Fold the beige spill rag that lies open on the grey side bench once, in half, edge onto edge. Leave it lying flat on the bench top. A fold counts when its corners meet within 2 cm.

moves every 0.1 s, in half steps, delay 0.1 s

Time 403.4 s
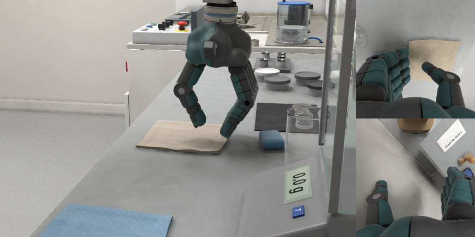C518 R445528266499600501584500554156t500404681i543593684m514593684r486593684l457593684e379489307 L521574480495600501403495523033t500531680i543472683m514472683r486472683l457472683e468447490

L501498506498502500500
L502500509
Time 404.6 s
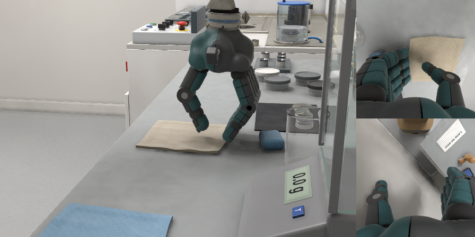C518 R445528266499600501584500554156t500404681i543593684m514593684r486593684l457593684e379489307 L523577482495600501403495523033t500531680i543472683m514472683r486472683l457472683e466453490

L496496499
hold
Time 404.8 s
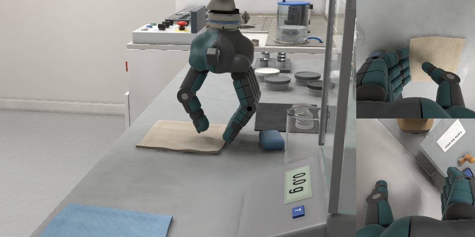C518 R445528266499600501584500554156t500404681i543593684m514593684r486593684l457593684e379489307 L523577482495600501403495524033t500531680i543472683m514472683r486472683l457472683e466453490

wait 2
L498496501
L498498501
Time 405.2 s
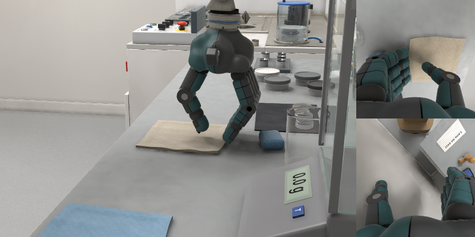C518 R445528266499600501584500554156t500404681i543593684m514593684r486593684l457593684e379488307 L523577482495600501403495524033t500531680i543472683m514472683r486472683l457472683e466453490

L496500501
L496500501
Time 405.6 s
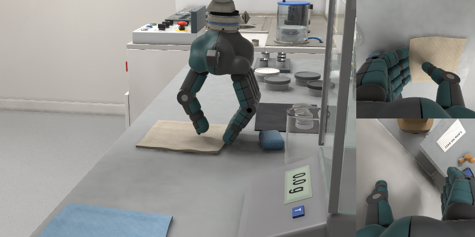C518 R445528266499600501584500554156t500404681i543593684m514593684r486593684l457593684e379488307 L523578482495600501403495523033t500531680i543472683m514472683r486472683l457472683e466454490

hold
hold
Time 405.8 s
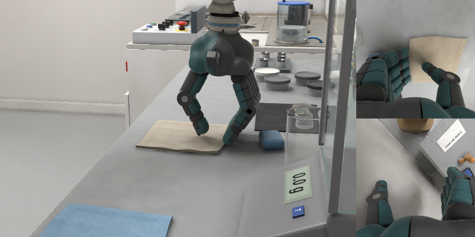C518 R445528266499600501584500554156t500404681i543593684m514593684r486593684l457593684e379489307 L523579482495600501403495523033t500531680i543472683m514472683r486472683l457472683e466455490

L496496501
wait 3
L498498500
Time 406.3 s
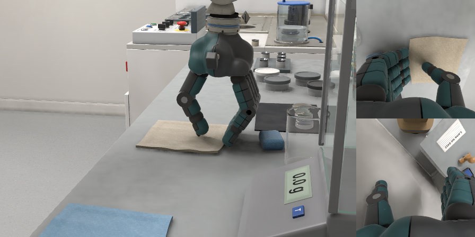C518 R445528266499600501584500554156t500404681i543593684m514593684r486593684l457593684e379488307 L523579482495600501403495523033t500531680i543472683m514472683r486472683l457472683e465455491

L498500500
L496500501
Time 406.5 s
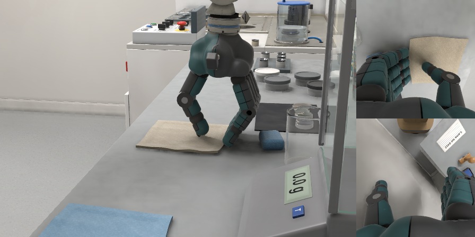C518 R445528266499600501584500554156t500404681i543593684m514593684r486593684l457593684e379488307 L523580482495600501403495523033t500531680i543472683m514472683r486472683l457472683e465456490

L496500501
L496500501
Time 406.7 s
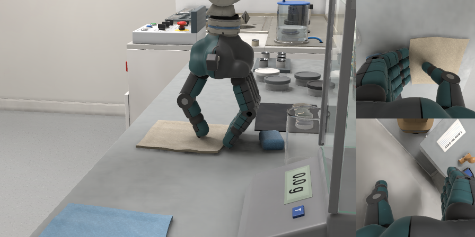C518 R445528266499600501584500554156t500404681i543593684m514593684r486593684l457593684e379488307 L523580482495600501403495523033t500531680i543472683m514472683r486472683l457472683e465457490

hold
hold
L496498501
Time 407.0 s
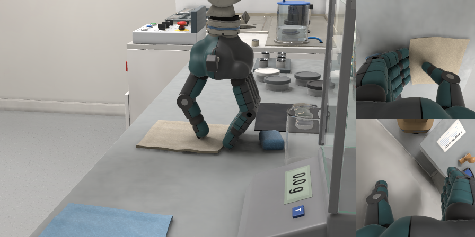C518 R445528266499600501584500554156t500404681i543593684m514593684r486593684l457593684e379488307 L523580482495600501403495524033t500531680i543472683m514472683r486472683l457472683e465457490

L496500501
hold
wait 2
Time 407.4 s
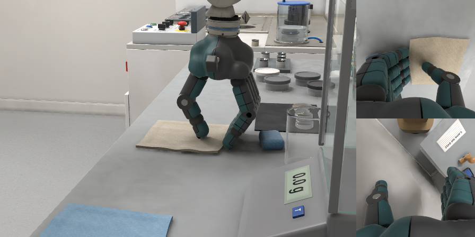C518 R445528266499600501584500554156t500404681i543593684m514593684r486593684l457593684e379488307 L523580482496600501403495524033t500531680i543472683m514472683r486472683l457472683e465457490

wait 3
Lt500495500i500505500m500505500r500505500l500505500
hold
L496500501
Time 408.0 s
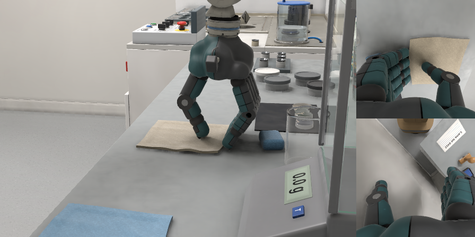C518 R445528266499600501584500554156t500404681i543593684m514593684r486593684l457593684e379488307 L523580482495600501403495524026t500528680i543476683m514476683r486476683l457476683e465457490

Lt500495500i500505500m500505500r500505500l500505500
L496500501t500495500i500505500m500505500r500505500l500505500
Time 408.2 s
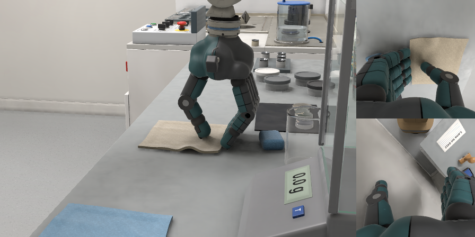C518 R445528266499600501584500554156t500404681i543593684m514593684r486593684l457593684e379488307 L523580482495600501403495524024t500527680i543477683m514477683r486477683l457477683e465457490

hold
Lt500495500i500505500m500505500r500505500l500505500
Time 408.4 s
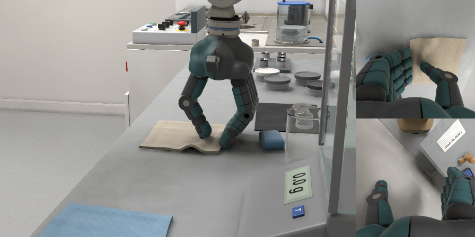C518 R445528266499600501584500554156t500404681i543593684m514593684r486593684l457593684e379488307 L523580482495600501403495524018t500525680i543480683m514480683r486480683l457480683e465457490

Lt500495500i500505500m500505500r500505500l500505500
hold
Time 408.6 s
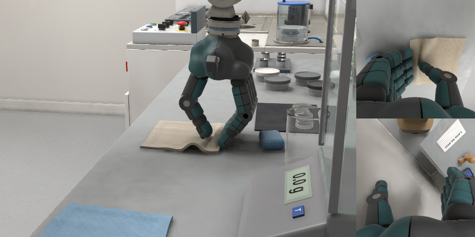C518 R445528266499600501584500554156t500404681i543593684m514593684r486593684l457593684e379488307 L523580482495600501403495524012t500522680i543484683m514484683r486484683l457484683e465457490

Lt500496500i500505500m500505500r500505500l500505500
Lt500496500i500505500m500505500r500505500l500505500
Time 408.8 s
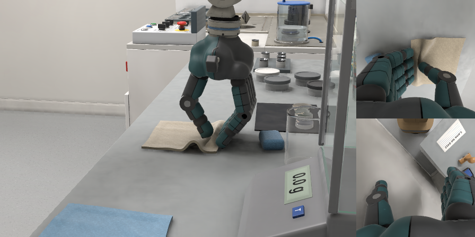C518 R445528266499600501584500554156t500404681i543593684m514593684r486593684l457593684e379488307 L523580482495600501403495524008t500520680i543486683m514486683r486486683l457486683e465457490

Lt500496500
Lt500496500i500505500m500505500r500505500l500505500
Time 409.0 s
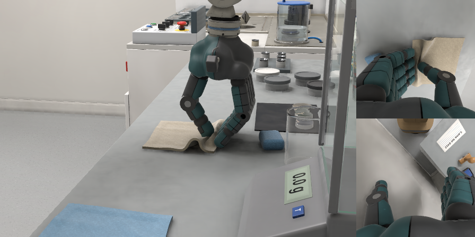C518 R445528266499600501584500554156t500404681i543593684m514593684r486593684l457593684e379488307 L523580482495600501403495524005t500519680i543488683m514488683r486488683l457488683e465457490

Lt500496500i500505500m500505500r500505500l500505500
Lt500496500i500505500m500505500r500505500l500505500
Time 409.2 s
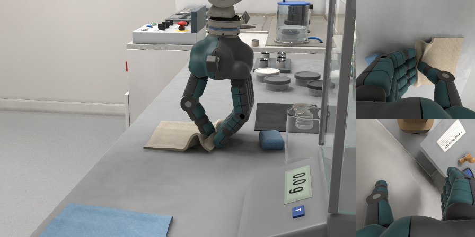C518 R445528266499600501584500554156t500404681i543593684m514593684r486593684l457593684e379488307 L522580482495600501403495524001t500518680i543491683m514491683r486491683l457491683e465457490

Lt500501500i500505500m500505500r500505500l500505500
Lt500496499i500502499m500502499r500502499l500502499
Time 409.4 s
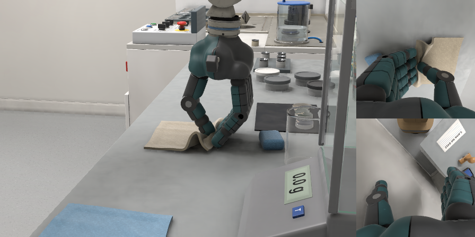C518 R445528266499600501584500554156t500404681i543593684m514593684r486593684l457593684e379488307 L523580482495600501403495524000t500518680i543493684m514493684r486493684l457493684e465457490

Lt500487494i500506497m500506497r500506497l500506497
Lt500477490i500509496m500509496r500509496l500509496
Lt500475488i500510495m500510495r500510495l500510495
hold
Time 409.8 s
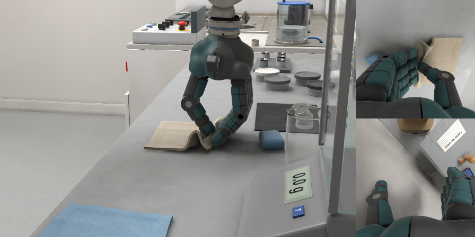C518 R445528266499600501584500554156t500404681i543593684m514593684r486593684l457593684e379488307 L522581482495600501403495523000t500517679i543494683m514494683r486494683l457494683e465457490

hold
Li500509496m500509496r500509496l500509496
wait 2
L496494501
L494484501500500500500
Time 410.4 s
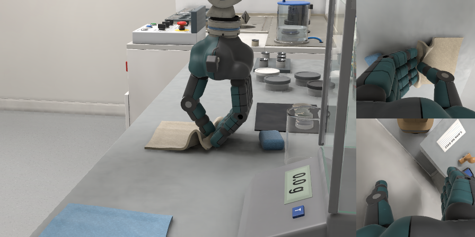C518 R445528266499600501584500554156t500404681i543593684m514593684r486593684l457593684e379488307 L522580482495600501403495523000t500517679i543494683m514494683r486494683l457494683e465457490

L487470503501500504500
L478460505502500507500
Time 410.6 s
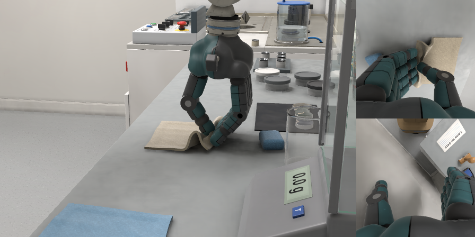C518 R445528266499600501584500554156t500404681i543593684m514593684r486593684l457593684e379488307 L522578482493600501403493523000t500517679i543494683m514494683r486494683l457494683e466454490

L463458508502500507500
L452464511501500506500
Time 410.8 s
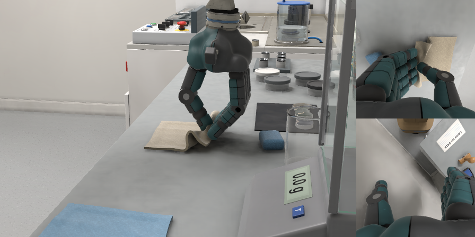C518 R445528266499600501584500554156t500404681i543593684m514593684r486593684l457593684e379488307 L520575483492600502403491523000t500517679i543494683m514494683r486494683l457494683e467447490

L443478513501500504500
L441496513
